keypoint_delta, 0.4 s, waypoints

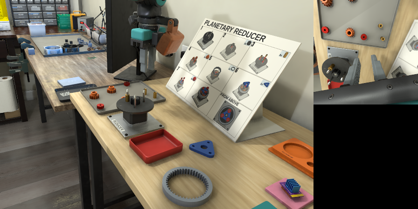R -16 257 803, 0 100 -1, 61 1 79, 26. Camera 394, 2 43 90, 100 -5 0

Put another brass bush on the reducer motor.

R530563558495500505503500499
